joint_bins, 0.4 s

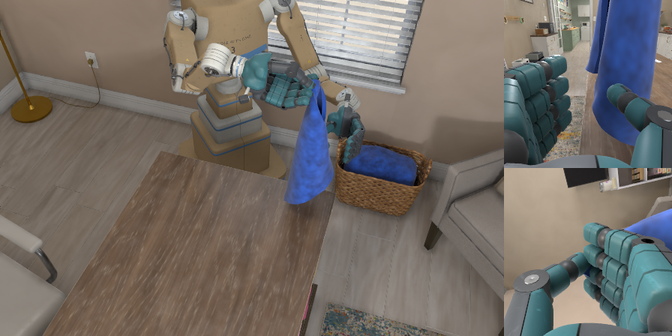R joints 86 34 55 72 -63 165, 844 -133 1323, 71 70 -11, -22 8 -97, 0, tips 0 -11 178, 43 5 183, 14 5 183, -14 5 183, -43 5 183. L joints 45 12 77 72 -39 41, 814 46 986, 73 -68 3, -68 -73 0, 51, tips 0 40 180, 43 -37 184, 14 -37 184, -14 -37 184, -43 -37 184. Torso joints 367. Camera 1728 -751 2145, -61 31 -73, 45 89 0

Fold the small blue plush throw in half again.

127 132 129 136 124 125 0 128 128 128 128 128 128 128 128 128 128 128 128 128 128 128 132 132 119 145 123 115 84 128 128 128 128 128 128 128 128 128 128 128 128 128 128 128 128
